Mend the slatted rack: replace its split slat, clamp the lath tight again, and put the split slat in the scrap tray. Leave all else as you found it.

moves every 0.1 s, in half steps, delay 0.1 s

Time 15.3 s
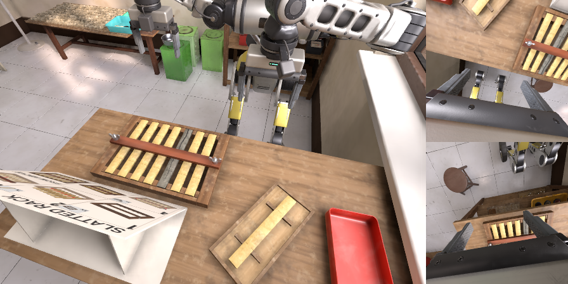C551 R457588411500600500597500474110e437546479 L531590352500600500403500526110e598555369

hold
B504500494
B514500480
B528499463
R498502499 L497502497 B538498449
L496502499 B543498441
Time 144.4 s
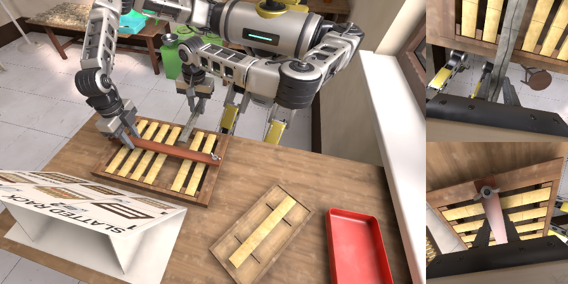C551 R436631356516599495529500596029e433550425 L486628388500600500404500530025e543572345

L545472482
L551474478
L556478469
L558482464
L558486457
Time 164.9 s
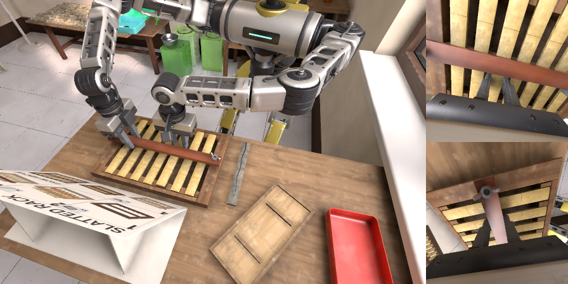C551 R436631356516599495529500596029e433549426 L472634355500600501404500529025e543575344

L501506498
L500506500
L500506500
L500506500
L500504500
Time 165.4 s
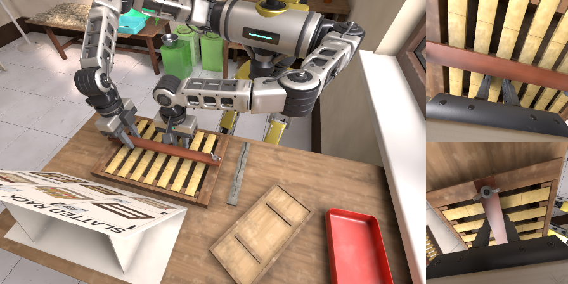C551 R436631356516599495529500596029e433549426 L472636354500600501404500529025e544576344

L500504500
hold
L500502500
L500502500
hold
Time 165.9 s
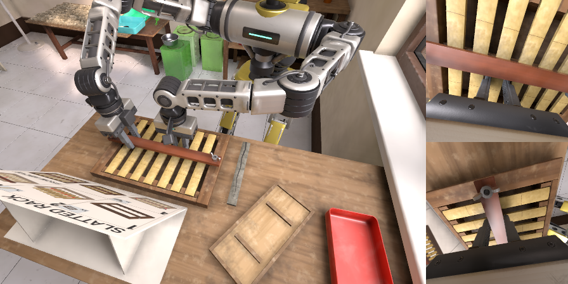C551 R436631356516599495529500596029e433549426 L472637354500600501404499529025e544577344

L500502500
hold
hold
L500502500500500500515
L500502500500500500506
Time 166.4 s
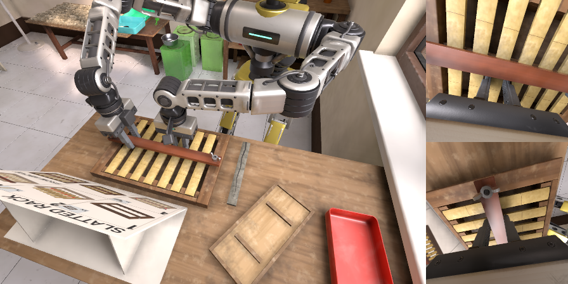C551 R436631356516599495529500596029e433549426 L472637354500600501404499529026e544577344

hold
hold
hold
R500500500 L500496500
R500504500 L500494500
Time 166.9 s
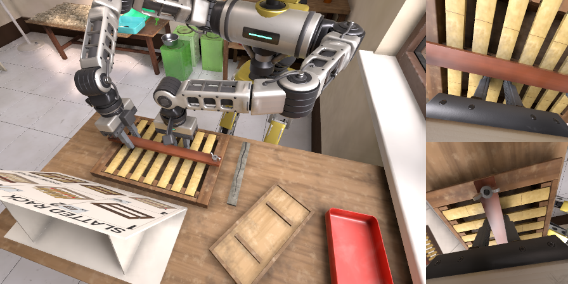C551 R436631356516599495529500596029e433549426 L472637354500600501404499529031e544577344

R500506500 L500492500
R500508500 L500490500
R500508500 L498488499
R500506500 L498486499
R500504500 L500488500
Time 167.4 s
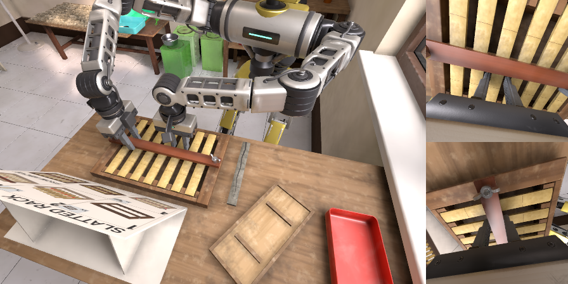C551 R436633356516599495529500596029e433550425 L472635354500600501404499529031e544576344

R500506500 L500492500
R502504501 L500492500
R502504501 L500494500
L500496500
hold
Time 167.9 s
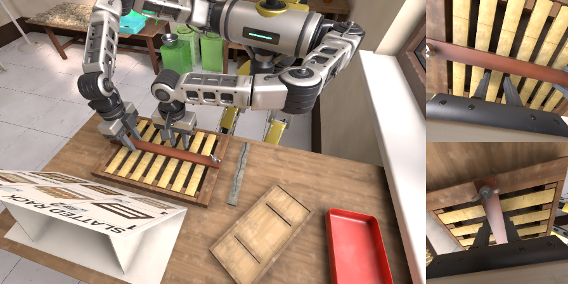C551 R437634356516599495529500596029e433551425 L472632354500600501404499529031e544574344

R500500500 L500500500
hold
R500500500500500500521 L500500500500500500519
hold
hold
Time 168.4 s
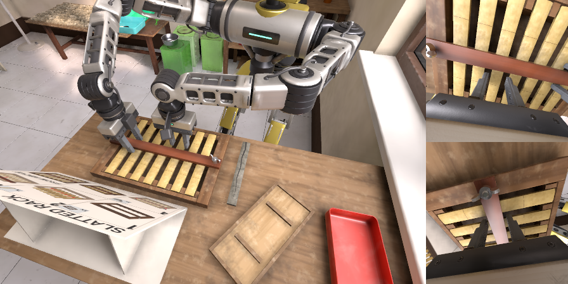C551 R436634356516599495529500596041e433551425 L472632354500600501404499529036e544574344

hold
hold
R500496500 L500498500
R500492500 L502494501
R500486500 L502488501
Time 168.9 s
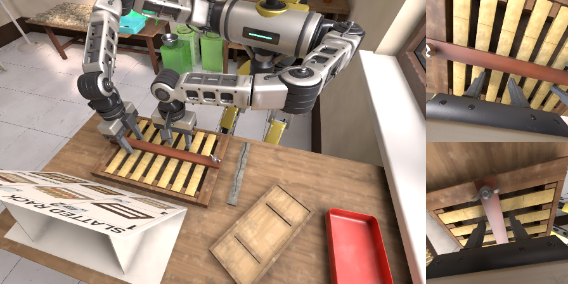C551 R436634356516599495529500596050e433551425 L472632354500600501404499529050e544574344

R500480500500496500500 L500482500498496499500
R500476500497482501500 L500478500498486499500
R500474500495470502500 L500478500500474500500
R500474500495464502500 L503478499502470501500
R497474501495464502500 L503476497500468500500
